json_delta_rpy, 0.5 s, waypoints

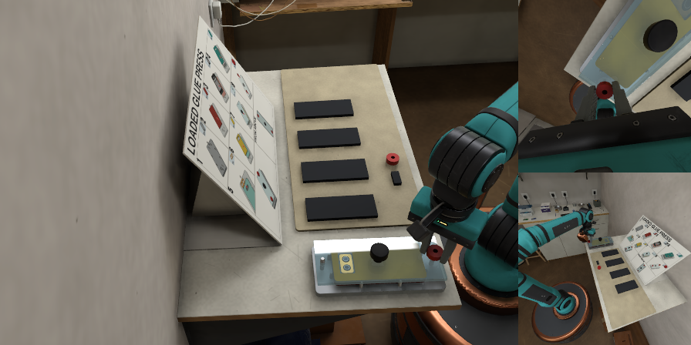R 289 387 57, 0 0 -100, 95 -32 0, 26. Camera 380 974 832, 25 -64 -73, -95 -31 -5

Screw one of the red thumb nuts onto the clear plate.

{"arm": {"position": {"x": 0.3, "y": -0.2, "z": 0.3}, "rotation": {"roll": 0.0, "pitch": 0.0, "yaw": -0.6}, "grip": 0.37}}
